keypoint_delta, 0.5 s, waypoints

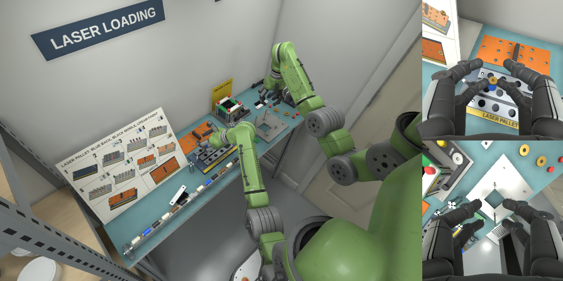R 282 709 814, 0 100 6, 100 0 -3, 30, tips 19 -23 146, 18 23 146, -18 23 146, -18 -23 146. L -30 775 616, -60 69 41, 53 -4 85, 30, tips 18 23 147, 18 -22 146, -18 -13 147, -18 15 148. Base. Camera 874, 0 78 62, 100 0 0

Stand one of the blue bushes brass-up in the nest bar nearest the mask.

R500500500504500500495500501t500500500i500499500m500500500r500500500 L509556516493458533485454550i500500500m500506498r500493498 B500500500
